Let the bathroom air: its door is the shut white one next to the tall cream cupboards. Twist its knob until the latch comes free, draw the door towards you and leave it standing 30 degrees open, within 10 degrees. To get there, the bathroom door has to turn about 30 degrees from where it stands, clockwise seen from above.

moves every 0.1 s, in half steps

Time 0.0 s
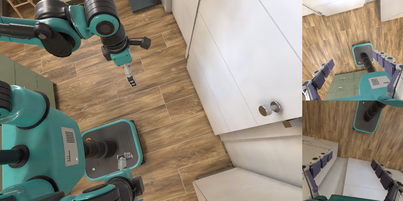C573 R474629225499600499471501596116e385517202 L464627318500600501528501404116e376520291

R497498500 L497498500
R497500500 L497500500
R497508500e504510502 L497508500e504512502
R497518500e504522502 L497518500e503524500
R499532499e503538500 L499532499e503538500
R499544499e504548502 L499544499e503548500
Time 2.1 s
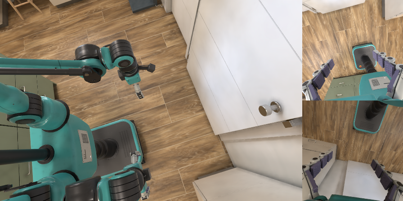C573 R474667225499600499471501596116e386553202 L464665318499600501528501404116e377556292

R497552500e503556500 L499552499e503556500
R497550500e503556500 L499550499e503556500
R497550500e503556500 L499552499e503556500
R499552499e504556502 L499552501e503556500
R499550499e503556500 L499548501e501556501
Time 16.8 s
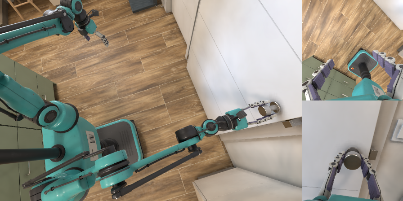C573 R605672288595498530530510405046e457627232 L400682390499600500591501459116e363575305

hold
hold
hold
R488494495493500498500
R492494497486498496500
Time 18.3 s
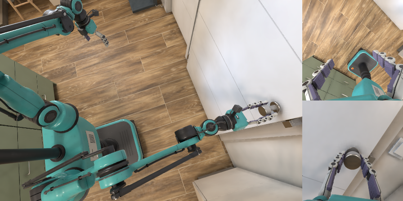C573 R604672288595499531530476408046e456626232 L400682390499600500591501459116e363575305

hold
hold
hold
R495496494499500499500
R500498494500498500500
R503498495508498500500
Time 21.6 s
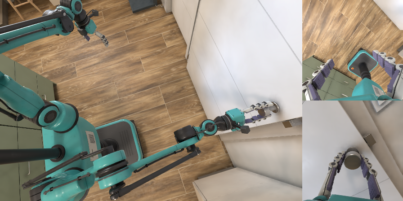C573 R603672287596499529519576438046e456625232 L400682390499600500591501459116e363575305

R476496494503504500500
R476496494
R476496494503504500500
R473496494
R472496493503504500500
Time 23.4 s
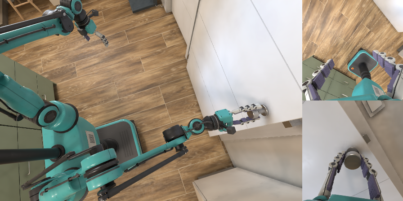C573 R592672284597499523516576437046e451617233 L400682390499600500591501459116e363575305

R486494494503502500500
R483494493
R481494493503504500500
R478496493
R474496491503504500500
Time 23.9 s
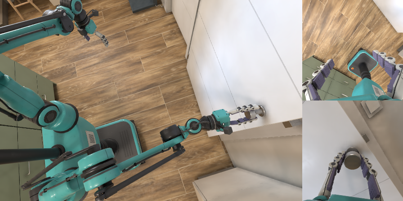C573 R589672284598499521515577437046e450615233 L400682390499600500591501459116e363575305

R469498493501504499500
R466498492500506500500
R464498492499506499500
R459498493496506498500
R456498493494506500500
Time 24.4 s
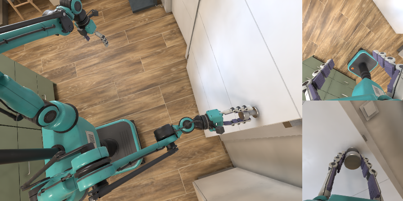C573 R582672283598498518513575435046e447612234 L400682390499600500591501459116e363575305

R454498493493506498500
R452498494492506500500
R451498496490506498500
R448498496487506498500
R445500495486508499500
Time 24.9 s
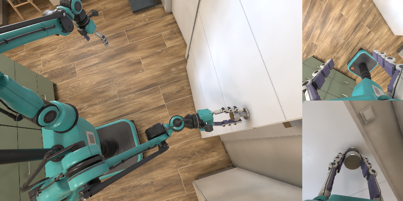C573 R573672282599498513510570429046e443608235 L400682390499600500591501459116e363575305

R442500495485508498500
R442500495483508499500
R442498495482508498500
R445498495480508499500
R442496495480508499500
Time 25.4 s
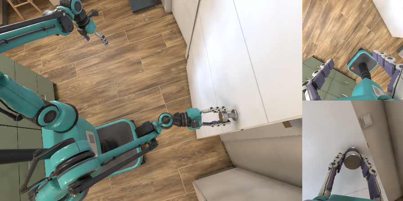C573 R561672281600498507507560420046e438604238 L400682390499600500591501459116e363575305

R439494495480508499500
R438494496479508500500
R438494499479510500500
R438494499479510500500
R436496498477510499500
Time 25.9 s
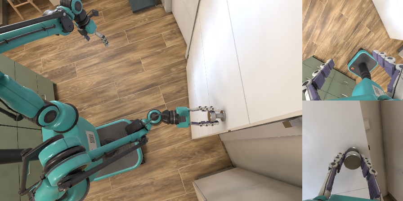C573 R549672281600499501502547412046e433600240 L400682390499600500591501459116e363575305

R435496499477510499500
R438498499477510499500
R439498501479508500500
R442498501477508502500
R442498504479508503500
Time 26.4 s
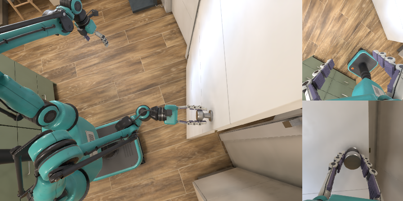C573 R536672282600498495495532405046e427599244 L400682390499600500591501459116e363575305

R443496505480508502500
R443496505480508502500
R444496507480508502500
R446496505480508502500
R447498504483508502500
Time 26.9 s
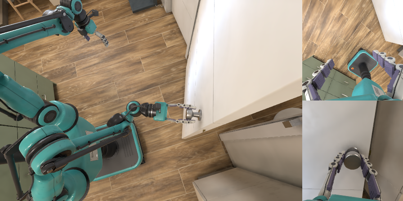C573 R525672284599498489489517402046e422597247 L400682390499600500591501459116e363575305

R450496504483508502500
R452496503486508502500
R453496504486506502500
R456496505489506502500
R457496506490506501500
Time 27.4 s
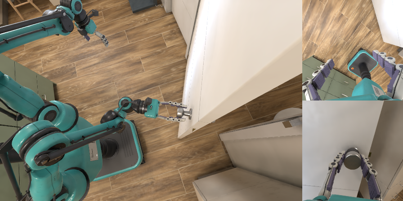C573 R515672285599499484484506401046e418597250 L400682390499600500591501459116e363575305

R461496505491506502500
R464496505493504501500
R469498504496504501500
R471498504497504500500
R474496501
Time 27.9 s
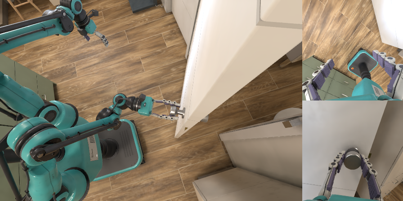C573 R508672287598499480480501402046e414597252 L400682390499600500591501459116e363575305

R479496500500502500500
R482496498500502500500
R487496498
hold
R493496495
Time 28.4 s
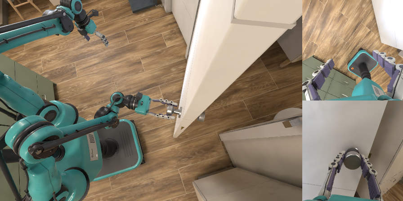C573 R505672288598499479479501402046e413597253 L400682390499600500591501459116e363575305

R496496496
hold
hold
R498496494500500500534
hold
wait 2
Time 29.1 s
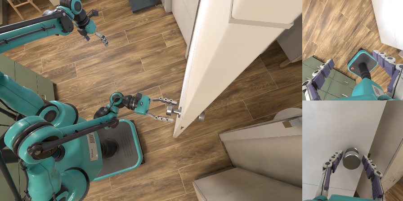C573 R505672287598498479479501402076e413596253 L400682390499600500591501459116e363575305

hold
hold
R493498501500500500505
R480498502
R460498506500500500505
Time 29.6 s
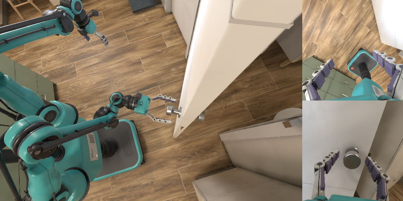C573 R504672288598499479479501402085e412596253 L400682390499600500591501459116e363575305

R439496509
R420496515
R406496517
R403496520
R404494519
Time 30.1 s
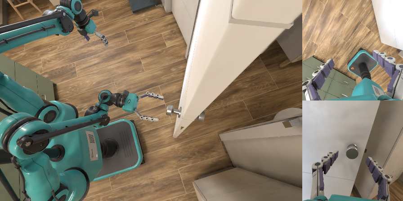C573 R489672291598499479479500402090e405595255 L400682390499600500591501459116e363575305

R415496516
R434496513
R456498507
hold
hold
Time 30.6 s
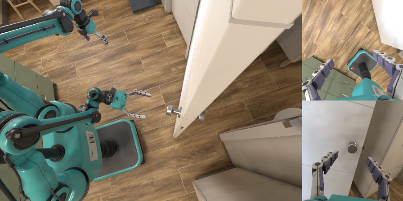C573 R476672294598499479479500402090e398595257 L400682390499600500591501459116e363575305

hold
hold
hold
hold
hold
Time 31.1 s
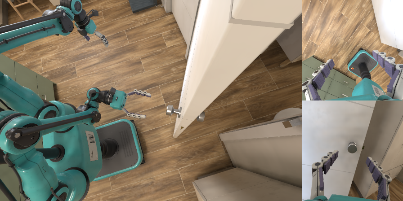C573 R476672294598499479479500402090e398595257 L400682390499600500591501459116e363575305

hold
hold
hold
hold
hold
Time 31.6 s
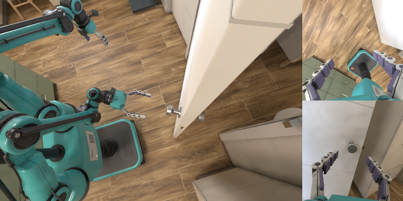C573 R476672294598499479479500402090e398595257 L400682390499600500591501459116e363575305

done
